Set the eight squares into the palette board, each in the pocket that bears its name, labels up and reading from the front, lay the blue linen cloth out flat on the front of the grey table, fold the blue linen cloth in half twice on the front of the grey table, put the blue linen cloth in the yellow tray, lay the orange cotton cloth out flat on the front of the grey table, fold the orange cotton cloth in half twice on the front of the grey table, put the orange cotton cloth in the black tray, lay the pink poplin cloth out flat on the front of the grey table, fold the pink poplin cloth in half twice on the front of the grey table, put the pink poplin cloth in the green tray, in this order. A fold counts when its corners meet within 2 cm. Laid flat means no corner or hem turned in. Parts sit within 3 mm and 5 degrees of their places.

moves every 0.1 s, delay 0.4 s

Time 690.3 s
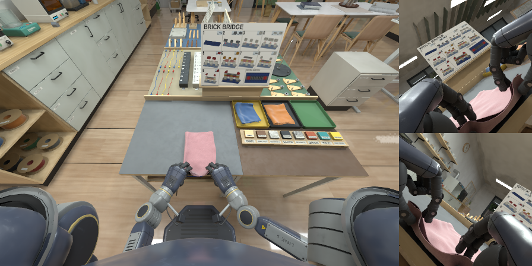C554 R514658304467573560465431564011t515530625i523558626m506554626r490540566l479539560e602614216 L488657304532573560465568436009t515469625i524444626m506445626r490460566l478461559e456611186 E500554

Rt500505500i500494499 L499502499t500494500
R500501499t500508498i499497499m500496498 Lt500495498m500503498r500500499
Rt501514496i498495498m499492496r500500498l500501498 Lt501489496i498506498m499507496r500500497l501500498
Rt501518494i497493497m499490495r500500497l501500497 Lt501484494i497508497m499509495
Rt501518494l501500497 Lm499509496r500500497l501500497
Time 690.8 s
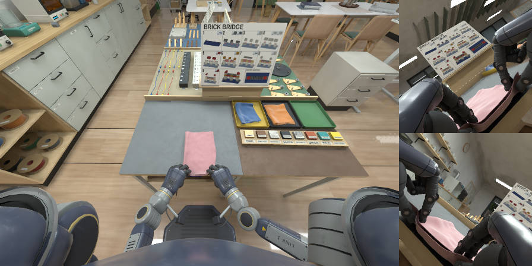C554 R514659302467573560466431564000t515535625i524551626m506550627r490540566l479539560e603613217 L487658303532573560465568436000t515464625i524451625m506451626r490460566l478461559e457611186 E500554

Rr500500497l501500497 Lr500500497
Rr500500497 Ll500500498
Rl500500498 Lr500500497l500500498
Rr500501497l500500498 Ll500500498
Rl500500498 Lr500499497l500499498
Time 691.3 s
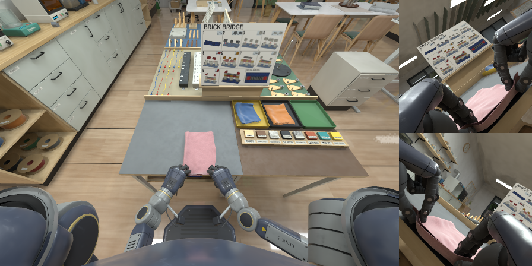C554 R514659302467573560465431564000t516536626i523550625m508550627r490540563l479539556e603613217 L487658303532573560465568436000t515464625i523451625m507451626r490460563l479460557e457611186 E500554

Rr500501497l500501498 Lr500499497l500499498
Ll500499498
Rr500501498l500501499 Lr500499498l500499498
Rl500501499
Rr500501499 Lr500499499l500499499
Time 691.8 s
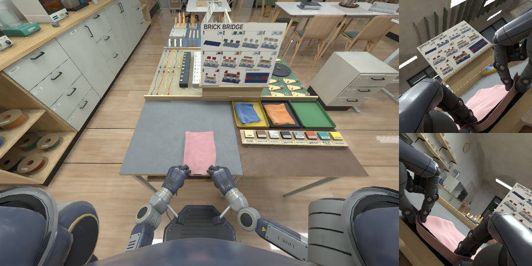C554 R514659302467573560465431564000t516536626i523550625m508550627r490541559l479539553e603613217 L487658303532573560465568436000t515464625i523452625m507452626r490459559l479460553e457611186 E500554

R500499500t501520493i498491497m497489494r500501499l500501499 L499499499t502482494i498508497m499509495r500498499
R500496501498501499500t501522492m497488494 L499496500498500500500t502480493i498509496m498510494
R500492502496502499500i498491496 L500492502497500500500i497509496e481502499
R499489502495502500500 L499489503496501500500
R499488503495502500500 L499488503495501500500e473503502
R499488505495502499500i497491497 L499488503494500500500e477502504
R499486507495502500500 L499487504495499500500
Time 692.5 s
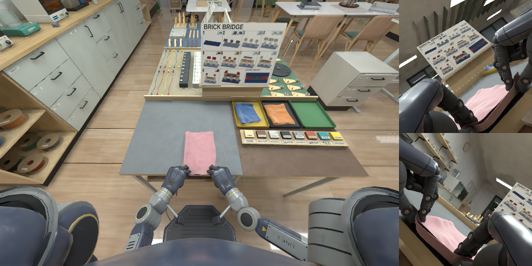C554 R514659302468574560465432565000t515535626i523550626m507550627r490542556l478542551e602613216 L487658302532574559465567435000t515464625i524452625m506452626r490457556l478458551e456611185 E500554

R500484508495503500500e487505493 L501486507495500499500e489506507
R500486507494502500500e499506506 L501487509494500500500e502509508
R501488508492502500500 L500488509492500500500t502481493
R501488510490502499500 L500488510490500500500
R501487512488502499500 L500487512488500500500
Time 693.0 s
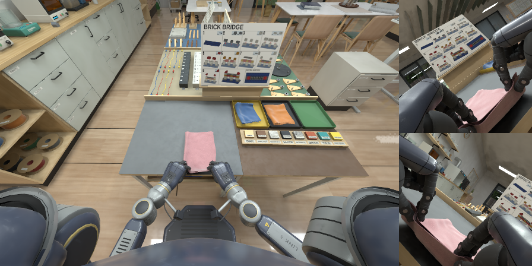C554 R514646308471579554468439573000t515535626i524549625m507550627r490542556l478542551e593608209 L487645307533579552464561429000t515463625i523451625m502454625r490457556l478458551e442606190 E500554

R500487514488502499500 L499487514487500500500
R499488516488503499500 L498487516487500500500
R499489517487503499500 L498488516488500500500
R499491517487502499500 L499491517488500500500
R499494517488501499500 L500493517487500500500
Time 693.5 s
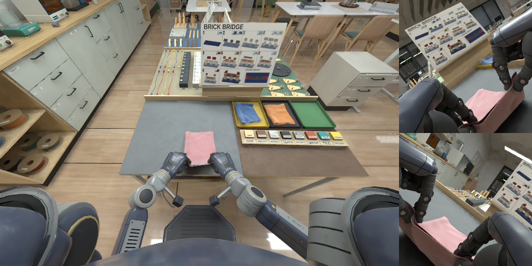C554 R515645310473587541471452583000t515535626i523549625m507550627r490542556l478542551e598618219 L488645309533586539464549421000t515463625i523451625m502454625r490457556l478458551e454619194 E500554

R500495519488501499500 L500495518487500500500
R500495520488501500500 L500496519488500500500
R500497517489500500500 L499497518489500500500
R500499514491500499500 L499497515490500500500
R500500513491500499500 L500497514491500500500
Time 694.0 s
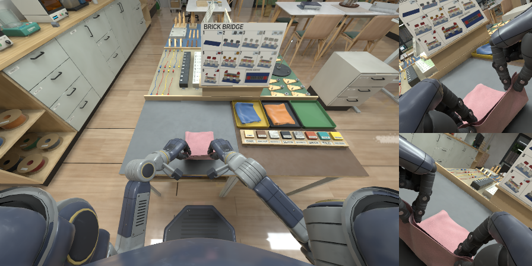C554 R514640318475595520474473593000t515535626i523549625m507550627r490542556l478542551e586629233 L488640318533593517465529411000t515463625i524451625m502454625r490457556l478458551e455633217 E500554

R501500516489500500500 L501498516490500500500
R501500520489499501500 L501500518489500500500
R500501522490499501500 L500502520489500500500
R501503521490499501500 L500504520490500500500
R502505519490499501500 L501506518490500500500
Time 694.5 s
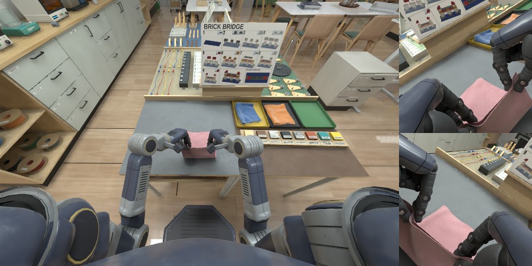C554 R514639326475597501474493596000t515535626i523549625m507550627r490542556l478542551e541636238 L487638326533595498465510407000t515463625i524451625m502454625r490457556l478458551e446637242 E500554

R501507517490499502500 L500508517490500500500
R501508516490499502500 L500509518490500500500
R500509516491498502500 L500509518491500500500
R501508516492499502500t502523492 L500509516492500500500
R501507514493499501500 L500508515492500500500
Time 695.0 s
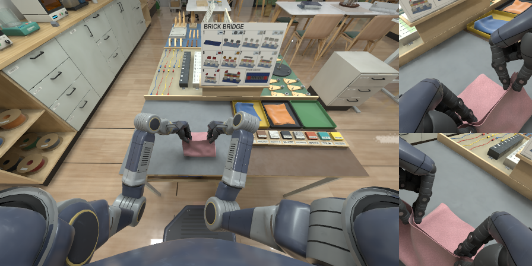C555 R515641337473594480472513595000t515535626i523549625m507550627r490542556l478542551e519626258 L488640336533592478465490407000t515462625i524451625m502454625r490457556l478458551e441634262 E500554

R501508513493499501500 L500508514493500500500
R501510513494500502500 L499509513494500500500
R501510512495500502500 L499510511495500500500
R501509511495500501500 L500509511495499500500
R501508510495500501500 L500508510495499500500
